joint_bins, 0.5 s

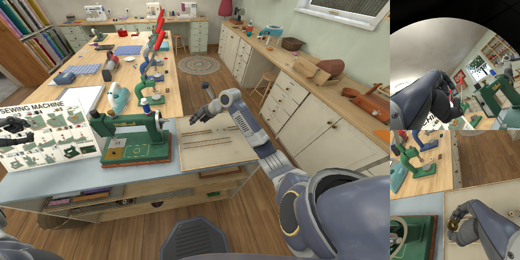R joints 34 48 -49 86 54 -82 67, 564 -93 143, -14 75 -64, 84 -26 -48, 23, tips 15 27 124, 24 65 126, 6 64 125, -10 43 55, -22 41 50. L joints 58 74 -27 7 126 -115 -94, 515 485 273, 46 -79 -41, -23 34 -91, 12, tips 17 -28 106, 17 -66 108, 6 -43 74, -10 -40 66, -21 -39 59. Torso joints 646. Base. Head -11 50. Camera 110 -14 623, 63 -13 -77, -20 -98 0

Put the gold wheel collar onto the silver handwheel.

128 109 146 136 145 131 161 21 128 128 128 128 128 128 128 128 128 128 128 128 128 128 128 128 128 128 128 128 128 128 31 128 128 128 128 128 128 128 128 128 128 128 128 128 128 128 128 128 128 128 128 128
